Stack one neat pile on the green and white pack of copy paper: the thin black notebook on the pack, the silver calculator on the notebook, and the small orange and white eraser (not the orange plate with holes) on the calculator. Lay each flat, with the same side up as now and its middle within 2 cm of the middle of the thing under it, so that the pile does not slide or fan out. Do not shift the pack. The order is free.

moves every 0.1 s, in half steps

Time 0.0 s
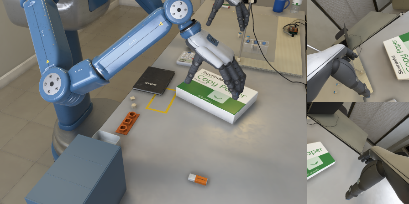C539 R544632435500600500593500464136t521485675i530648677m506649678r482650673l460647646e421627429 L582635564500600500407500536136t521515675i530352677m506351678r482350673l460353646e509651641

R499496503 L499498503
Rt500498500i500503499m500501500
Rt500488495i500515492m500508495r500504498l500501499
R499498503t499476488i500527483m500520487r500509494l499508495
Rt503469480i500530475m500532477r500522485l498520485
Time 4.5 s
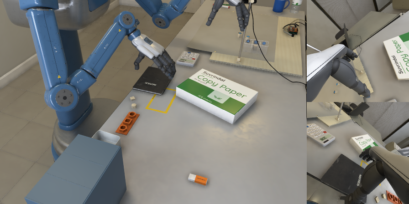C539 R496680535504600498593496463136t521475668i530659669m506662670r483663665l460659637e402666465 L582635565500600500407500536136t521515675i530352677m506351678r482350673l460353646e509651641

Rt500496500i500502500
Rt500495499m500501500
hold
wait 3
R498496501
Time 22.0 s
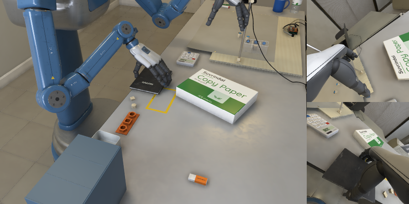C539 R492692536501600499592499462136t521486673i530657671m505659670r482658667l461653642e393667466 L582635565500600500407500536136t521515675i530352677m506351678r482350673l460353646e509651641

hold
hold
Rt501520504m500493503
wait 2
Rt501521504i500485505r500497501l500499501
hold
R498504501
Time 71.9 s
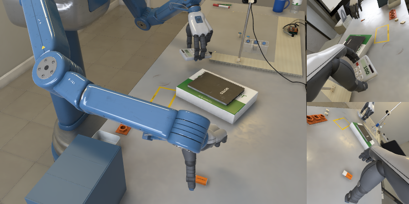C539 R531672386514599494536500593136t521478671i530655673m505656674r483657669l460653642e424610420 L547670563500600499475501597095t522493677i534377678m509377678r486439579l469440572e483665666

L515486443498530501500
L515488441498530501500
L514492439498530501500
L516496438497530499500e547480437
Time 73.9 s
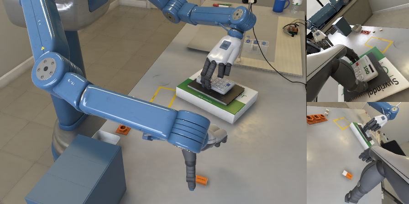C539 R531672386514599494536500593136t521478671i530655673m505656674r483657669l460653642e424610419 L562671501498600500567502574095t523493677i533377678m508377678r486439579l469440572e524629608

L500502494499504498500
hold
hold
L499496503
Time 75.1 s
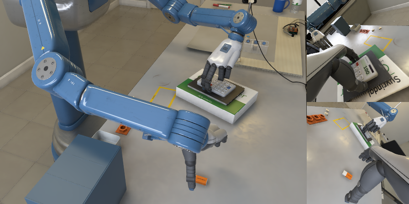C539 R531672386514599494536500593136t521478671i530655673m505656674r483657669l460653642e424610419 L563674500499600500568501573095t522493677i533377678m508377678r486439579l469440572e524629607

L499500503
L499500503
L501500502
L499496503
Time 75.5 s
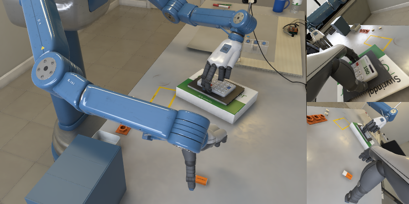C539 R531672386514599494536500593136t521478671i530655673m505656674r483657669l460653642e424610419 L563674500499600500568501573095t522493677i533377678m508377678r486439579l469440572e524629607

hold
hold
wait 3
L499498503t499483500m501509499
hold
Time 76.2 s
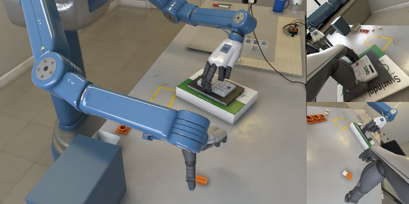C539 R531672386514599494536500593136t521478671i530655673m505656674r483657669l460653642e424610419 L563674500499600500568501573095t522493677i533377678m509377678r486439579l469440572e524629607

L499500503t499490500i500504500m500505499
Lt500498500i500501500m499501500
Lt500501500i500499500m499500500
L499498503m500499500
Lt501500500i500499500
Lt500501500i500499500m500499500
Lt500504500i500496500m500496500
Lt500504500m500495500
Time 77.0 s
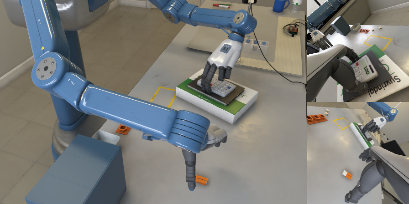C539 R531672386514599494536500593136t521478671i530655673m505656674r483657669l460653642e424610419 L563674500499600500568501573101t522497677i534374678m509374678r486439579l469440572e524629607

hold
Lt500499500
Lt500501500i500496500m500494500r500502503l501502503
L499496503t500502500i500494500m500492500r500501505l500502504
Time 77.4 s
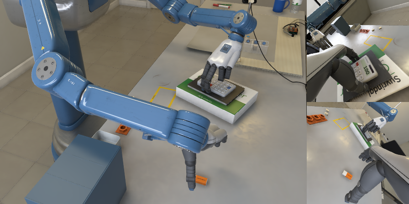C539 R531672386514599494536500593136t521478671i530655673m505656674r483657669l460653642e424610419 L563674500499600500568501573109t522499676i534370678m509368678r486440581l469442574e524629607

Lm500493500r500504506l501503508
Li500498500m500499500r500502508l500501505
Lt500502500i500498500m500501500r500500505l500500504
L499496503t500503500i500497500m501500500r500499505l501500502
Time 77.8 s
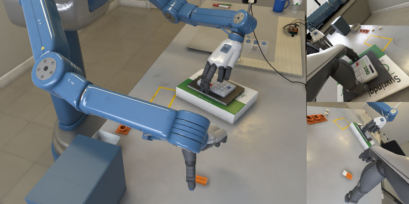C539 R531672386514599494536500593136t521478671i530655673m505656674r483657669l460653642e424610419 L563674500499600500568501573116t522502676i534365678m509364678r486442589l469443581e524629607

Lm500499500r500500503l501500502
Ll501500502
L499492503r500501502l500500502
L499480504l500501502
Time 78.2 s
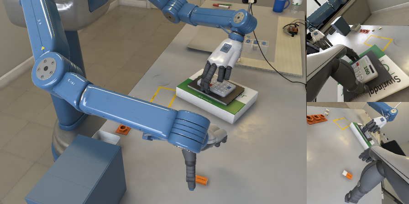C539 R531672386514599494536500593136t521478671i530655673m505656674r483657669l460653642e424610419 L563673500499600500568501573119t522504676i534364678m509363678r486443593l470443583e524629606

L498462507499500498500t500501500i500499500m500499500
L497446511501498497500e519476508
L495438525501492497500t500502500i500498500m500498500e527474531
L491440551500484500500t500503500i500496500m500496500
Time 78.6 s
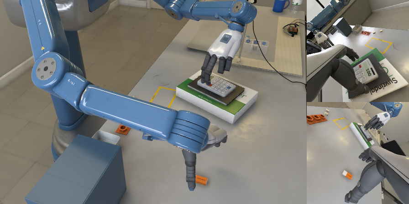C539 R531672386514599495536500593136t521478671i530655673m505656674r483657669l460653642e424610419 L563662504501600500566499576123t521506676i534361678m509362678r486443593l469444584e527626611

L488454575499476503500t500501500i500498500m500498500e514510590
L486470588499470503500t500504500i500496500m500496500
L489480592501468502500t500502500i500499500m500498500
L487490590501468502500t500504500i500496500m500496500
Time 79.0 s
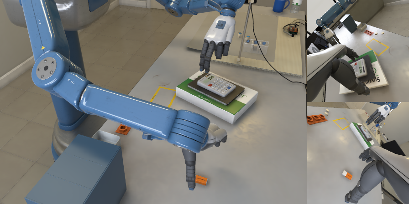C539 R531671386514599495536500593136t521478671i530655673m505656674r483657669l460653642e424610419 L560656521501600500548499588131t521510676i534358678m509358678r486443593l469444584e528631632

L488496588501468502500t500501500i500499500m500498500
L486500588501468504500t500503500i500497500m500496500
L486502586501468504500m500498500
L485502585501470502500t500503499i500497500m500497500
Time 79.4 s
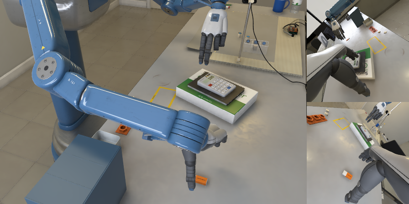C539 R531672386514599495536500593136t521478671i530655673m505656674r483657669l460653642e424610419 L557657538500600500526500596136t521513676i534353678m509354678r486443593l469444584e522637652

L486502582501470502500i500499500
L489500583501468502500t500502500i500499500m500497500
L488502581501470502500
L489500573500472500500m500499500
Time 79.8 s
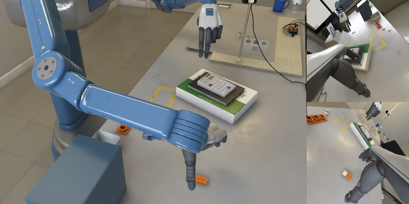C539 R531672386514599495536500593136t521478671i530655673m505656674r483657669l460653642e424610419 L555657555500600499504501600136t521515675i534354678m509351678r486443593l469444584e514640671

L490500560501476502500
L492500549503480501500t500501500i500497499
L494500540503486501500
L495500531502490499500
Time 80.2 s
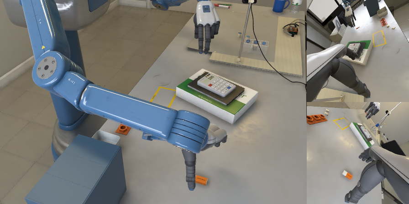C539 R531672386514599495536500593136t521478671i530655673m505656674r483657669l460653642e424610420 L553657564500600500491500600136t521516675i534352677m509351678r486443593l469444584e509640682

L497498522500492500500
hold
hold
hold
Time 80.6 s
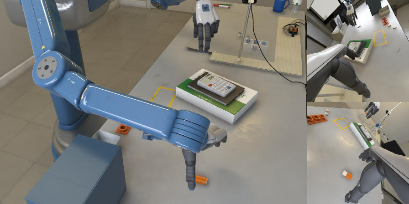C539 R531672386514599494536500593136t521478671i530655673m505656674r483657669l460653642e424610420 L553657566500600500488500599136t521516675i534351677m509351678r486443593l469444584e507640685

hold
hold
Rt500501501i498499501m500481501r500493502
Rt500504502i495496502m500446491r499458501l502479509
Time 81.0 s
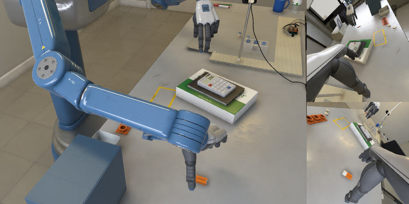C539 R531672386514599494536500593136t521478672i528655673m505643675r482651670l460652643e424610420 L553657566500600500488500599136t521516675i534351677m509351678r486443593l469444584e507640685

Rt500507503i493493503m502420460r501412471l506433505
Rt500506503m503434440r503414434l510408469
Rm504465446r505453429l508432436
Ri499499501r502490458l504476445
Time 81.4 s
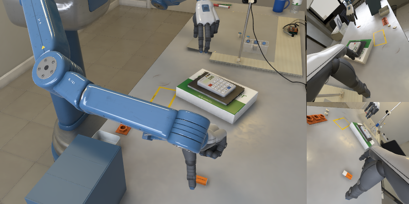C539 R531672386514599494536500593100t521485675i522649676m508563611r486557601l470554600e424610419 L553657566500600500488500599136t521516675i534351677m509351678r486443593l469444584e507640685

Rt500500501m500497490l501498476
Rr500500497l501500497
Rt500503501i500496501r500500498l501500495
Rt500509502i500490502
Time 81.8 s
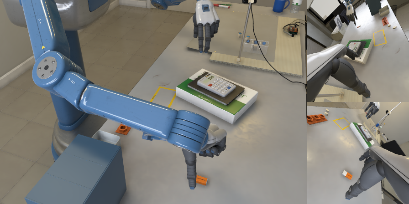C539 R531672386514599494536500593096t521486676i522645677m508562606r486557594l470555587e424610420 L553657566500600500488500599136t521516675i534351677m509351678r486443593l469444584e507640685

R497498503t500511501i500488501
R497500503t500511500i500488500
R499502503t500509500i500490500
R499504503t500509500i500490500
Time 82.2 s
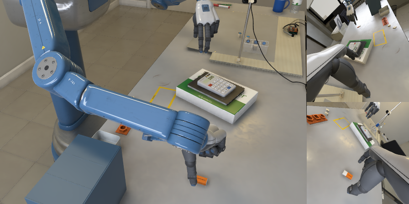C539 R531672386514599494536500593074t522501677i522630678m508562606r486557594l470556585e424610420 L553657566500600500488500599136t521516675i534351677m509351678r486443593l469444584e507640685

R499506503t500510500i500490500
R497508503t500511500i500489500
R497508505t499511500i499490500
R497510505t499510500i499489495
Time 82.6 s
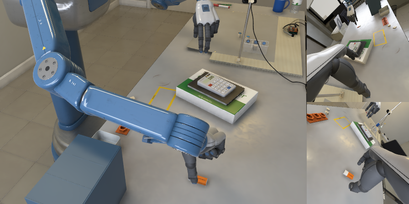C539 R530675386514599494536500593053t521514677i521616678m508562606r486557594l470556585e424611420 L553657566500600500488500599136t521516675i534351677m509351678r486443593l469444584e507640685

R499512504t500509498i500490489
R499512503t500509493i501490484
R499510503t501510485i502491484
R497510503t501508484i502491490
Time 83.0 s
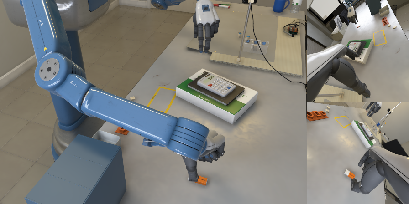C539 R531678386514599495536500593032t522528666i523600658m508562606r486557594l470556585e425612421 L553657566500600500488500599136t521516675i534351677m509351678r486443593l469444584e507640685

R497510505t500503492i501497496
R497510503t501503492i501497499
R499508503499500498500t501506495i500496500
R499508503t502509495i500496500
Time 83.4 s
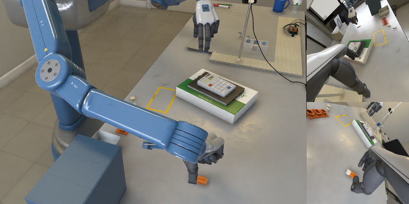C539 R530681386515599494536500593023t523534655i524596656m509562606r486557594l470556585e425613421 L553657566500600500488500599136t521516675i534351677m509351678r486443593l469444584e507640685

R499508503t500501501i500498499m500500499l500500499
R499506503t500504499i501493498m500500496r500500497l500500497
R499504503t500498499i500499500m501500500r500500501l501500500
R499502504t501502499i500501501m500500501r500500501l501500501
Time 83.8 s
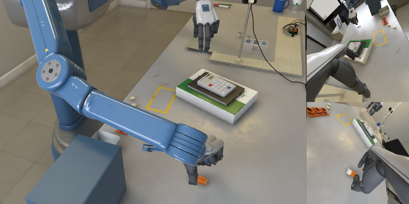C539 R530683386515599494536500593019t523537654i524592656m509561604r486557593l470556584e426613422 L553657566500600500488500599136t521516675i534351677m509351678r486443593l469444584e507640685

Rt501501500
hold
R497496503
Rt500501500
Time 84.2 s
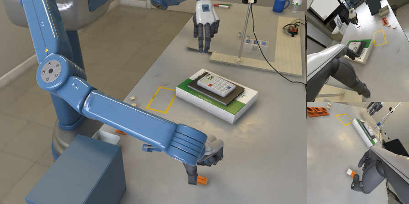C539 R530683386515599494536500593018t524538655i524594656m509562605r486557594l470556585e425614422 L553657566500600500488500599136t521516675i534351677m509351678r486443593l469444584e507640685

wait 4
R499494504
hold
R497496505
hold
